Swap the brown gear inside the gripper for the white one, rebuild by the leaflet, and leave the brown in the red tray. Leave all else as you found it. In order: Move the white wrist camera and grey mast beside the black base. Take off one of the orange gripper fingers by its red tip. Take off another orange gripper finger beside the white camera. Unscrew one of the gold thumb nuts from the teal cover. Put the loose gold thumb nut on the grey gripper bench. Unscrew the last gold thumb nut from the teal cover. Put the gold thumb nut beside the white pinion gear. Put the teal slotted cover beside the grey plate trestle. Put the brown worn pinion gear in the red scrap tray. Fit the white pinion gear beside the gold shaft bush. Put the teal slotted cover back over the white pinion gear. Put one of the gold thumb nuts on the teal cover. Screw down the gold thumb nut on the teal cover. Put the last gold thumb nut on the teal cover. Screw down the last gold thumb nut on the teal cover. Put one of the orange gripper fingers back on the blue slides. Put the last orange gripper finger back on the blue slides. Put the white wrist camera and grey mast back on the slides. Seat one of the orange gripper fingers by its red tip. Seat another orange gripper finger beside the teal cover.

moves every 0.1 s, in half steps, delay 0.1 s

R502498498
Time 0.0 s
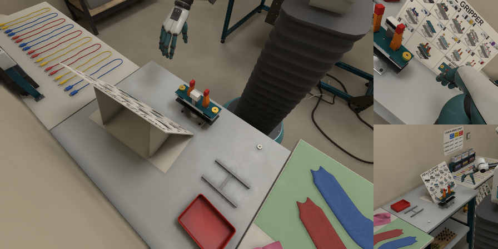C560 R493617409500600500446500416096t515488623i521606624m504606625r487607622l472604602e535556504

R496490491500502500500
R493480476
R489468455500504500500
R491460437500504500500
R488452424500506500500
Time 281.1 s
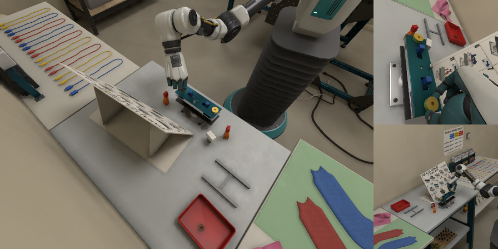C560 R497634371502600501516501401009t514529624i515564625m506543571r490540562l479540557e547612440

R504496501502614500500m500500497r500500497l500500498
R504496499504622501500t504514496i502487496m500500497l500500498
R504496499504626501500m500500497r500501497l500501498
R505496497504628501500m500500497r500501497l500501498
R505496497504628501500t505515496m500500497l500501498
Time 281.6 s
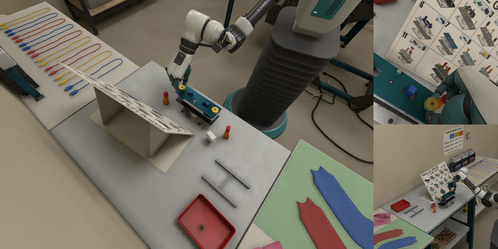C560 R497634372503600500428503430009t513529624i516563624m506544566r490541558l478540554e556626440

R505496497504628501500
R505496495506626501500t505514496i501490497m500501499r500501499l500500499
R505494495506592501500t502507499i500496499
Rt501500500i500501500m500500501r500500501l500500501
R503496497500478500500t501497500i500502500r500499501
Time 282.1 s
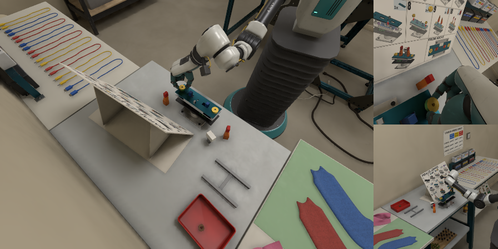C560 R497634372503600500401503515011t511528624i515563625m506544564r490542556l478541552e568621422

R502496498498422500500t502496500i500503500
R503496503498388500500
R503494505498376502500
R503494503496372501500t501499500i500502500m500500504r500500502l500500502
R502496500496372499500t502499500i500502500m500500506r500499504l500500503
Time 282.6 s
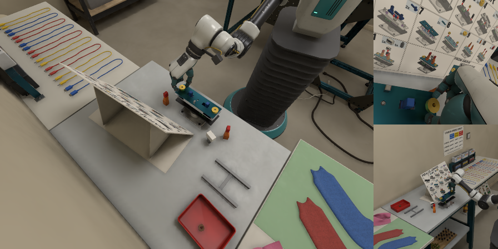C560 R497634371503600501415503447016t513524624i515567625m506544565r490541558l478541553e563627432

R502496500496376499500i500503500m500500506l501498505
R502496500496376499500t502501500i500501500m500500507r500500507l501499504
R502494500494384499500t501505500i500497500r500500505l501499504
R502492500495396497500i500497500
R504494501497408497500t500504500
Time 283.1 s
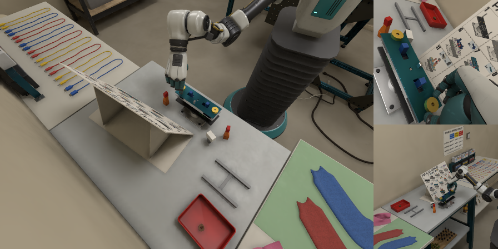C560 R497634371502600501498501400015t515526624i515568625m507543574r490540566l479539559e549619443

R504494501496438499500t500498500i500497500
hold
R503496503500522500500t500501500i500502500
R503496505502564500500t500507499i500498499m500500499r500500499l500500499
R505498503504594501500t500501500i500501500r499500500l500499500
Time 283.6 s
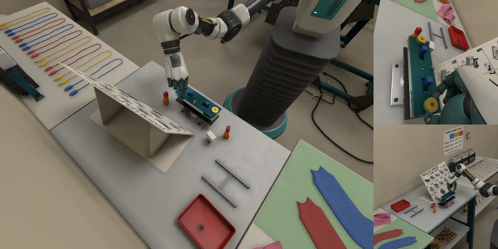C560 R497634371503600501523500403014t515526624i515566625m507543575r490540566l479539560e546610438

R504496501502608500500t500502499i500499500
R504496499502620500500t502507499i501493499m500500498r500500498l501500499
R504496499504624501500t502514497i502487497m500500497r501500497l501500497
R504496499504628501500t502514496i502488496m500500497
R504496499504628501500t502515496i501487497m500500497r500500497l501500497
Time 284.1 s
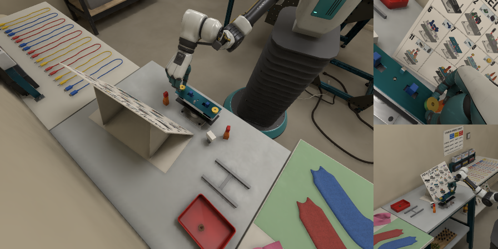C560 R497634372503600500436502423009t514529624i516563625m507544572r490540564l479539558e555626442

R504496499504628501500t503515496m500500497r500500497
R504496499506626501500i501488497m500500497l501501498
R504496499506612501500t503510498i501492498m500500499l500500499
R502496498506570501500t501503499i501498499m500500501r500500501l500500501
R502496498502514500500t501499500i501502500m500500502
